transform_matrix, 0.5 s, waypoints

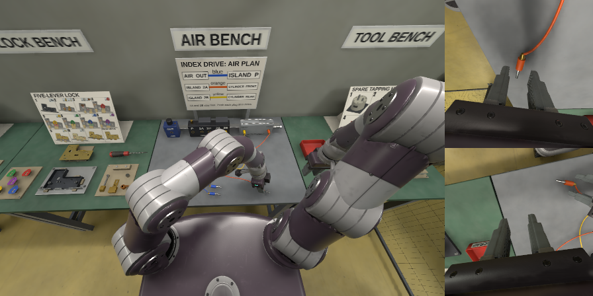R 304 -369 201, 5 0 -100, 0 100 0, 31. L 305 -204 51, -12 -30 -95, 93 -36 0, 32. Base. Camera 14 -4 784, 58 -2 -81, -3 -100 0
right matrix: -0.999 0.002 0.052 0.304 0.002 1.000 0.002 -0.369 -0.052 0.002 -0.999 0.201; gripper: 0.031
left matrix: 0.340 0.933 -0.116 0.305 0.884 -0.359 -0.299 -0.204 -0.321 -0.001 -0.947 0.051; gripper: 0.032
base: 0.000 0.000 0.000

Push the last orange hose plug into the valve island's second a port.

right matrix: -0.999 0.002 0.053 0.304 0.003 1.000 0.002 -0.369 -0.053 0.003 -0.999 0.201
left matrix: 0.347 0.930 -0.120 0.306 0.879 -0.367 -0.306 -0.205 -0.328 0.001 -0.945 0.016
